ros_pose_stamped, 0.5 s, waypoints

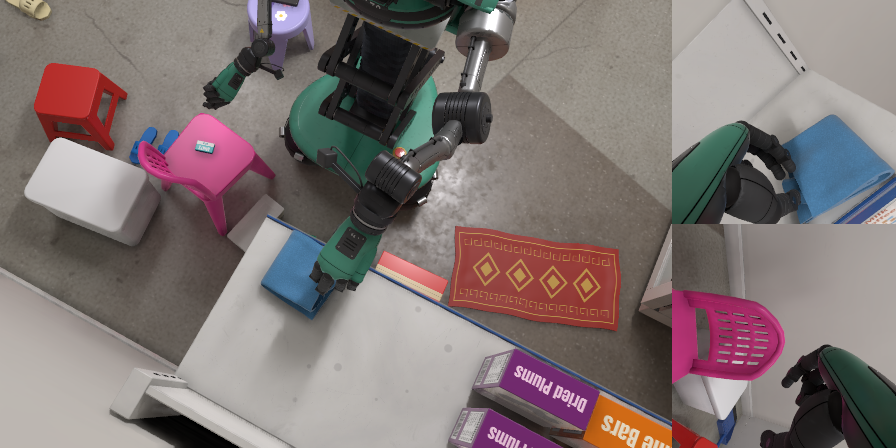R 309 -399 578, 20 -76 -61, 96 26 -1, 34, tips 15 13 125, 15 80 126, 7 43 74, -10 40 66, -21 39 60. L 717 205 1184, 13 -1 -99, -98 12 -13, 17, tips 15 -31 125, 23 -63 125, 6 -63 125, -10 -40 66, -21 -39 60. Camera 909 293 2189, -25 -11 -96, -47 88 2
right_pose: {position: {x: 0.3090, y: -0.3993, z: 0.5775}, orientation: {x: 0.544, y: 0.715, z: -0.269, w: 0.348}}
right_gripper: {position: 0.0338}
right_thumb: {thumb_x: 0.0151, thumb_y: 0.0131, thumb_z: 0.1245}
right_index: {index_x: 0.0151, index_y: 0.0803, index_z: 0.1257}
right_middle: {middle_x: 0.0065, middle_y: 0.0434, middle_z: 0.0738}
right_ring: {ring_x: -0.0097, ring_y: 0.0403, ring_z: 0.0658}
right_little: {little_x: -0.0210, little_y: 0.0386, little_z: 0.0598}
left_pose: {position: {x: 0.7172, y: 0.2046, z: 1.1838}, orientation: {x: -0.662, y: 0.747, z: -0.050, w: 0.045}}
left_gripper: {position: 0.0173}
left_thumb: {thumb_x: 0.0147, thumb_y: -0.0307, thumb_z: 0.1247}
left_index: {index_x: 0.0234, index_y: -0.0632, index_z: 0.1252}
left_middle: {middle_x: 0.0063, middle_y: -0.0627, middle_z: 0.1250}
left_ring: {ring_x: -0.0099, ring_y: -0.0401, ring_z: 0.0659}
left_little: {little_x: -0.0214, little_y: -0.0388, little_z: 0.0597}

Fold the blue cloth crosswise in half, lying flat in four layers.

right_pose: {position: {x: 0.3092, y: -0.3992, z: 0.5776}, orientation: {x: 0.545, y: 0.713, z: -0.270, w: 0.350}}
right_gripper: {position: 0.0339}
right_thumb: {thumb_x: 0.0147, thumb_y: 0.0121, thumb_z: 0.1245}
right_index: {index_x: 0.0152, index_y: 0.0811, index_z: 0.1257}
right_middle: {middle_x: 0.0065, middle_y: 0.0435, middle_z: 0.0737}
right_ring: {ring_x: -0.0097, ring_y: 0.0400, ring_z: 0.0657}
right_little: {little_x: -0.0215, little_y: 0.0386, little_z: 0.0591}
left_pose: {position: {x: 0.7364, y: 0.2176, z: 1.1882}, orientation: {x: -0.662, y: 0.748, z: -0.037, w: 0.037}}
left_gripper: {position: 0.0175}
left_thumb: {thumb_x: 0.0146, thumb_y: -0.0305, thumb_z: 0.1247}
left_index: {index_x: 0.0234, index_y: -0.0634, index_z: 0.1252}
left_middle: {middle_x: 0.0063, middle_y: -0.0629, middle_z: 0.1251}
left_ring: {ring_x: -0.0099, ring_y: -0.0400, ring_z: 0.0665}
left_little: {little_x: -0.0210, little_y: -0.0387, little_z: 0.0592}
